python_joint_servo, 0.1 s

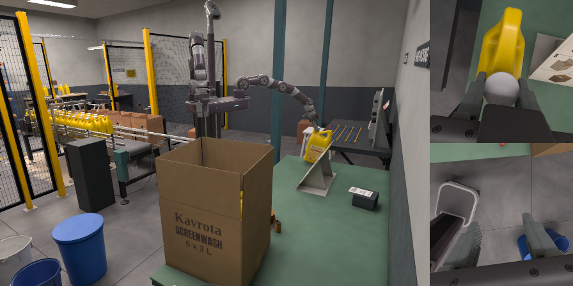R joints 22 2 20 127 1 24 126, 337 -297 543, 13 -5 -99, 50 -86 11, 60. L joints 69 84 14 30 27 37 -61, 341 744 303, 36 18 -91, 45 -89 0, 44. Torso joints 979. Base. Camera 1628 -989 806, -82 49 -29, 52 85 -3
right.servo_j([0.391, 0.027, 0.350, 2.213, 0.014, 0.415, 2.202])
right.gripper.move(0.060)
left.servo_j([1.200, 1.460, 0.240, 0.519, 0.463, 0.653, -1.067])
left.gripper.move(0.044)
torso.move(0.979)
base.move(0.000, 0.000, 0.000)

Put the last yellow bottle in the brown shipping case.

right.servo_j([0.405, 0.030, 0.352, 2.212, 0.024, 0.411, 2.179])
left.servo_j([1.194, 1.401, 0.265, 0.542, 0.486, 0.646, -1.089])
left.gripper.move(0.034)
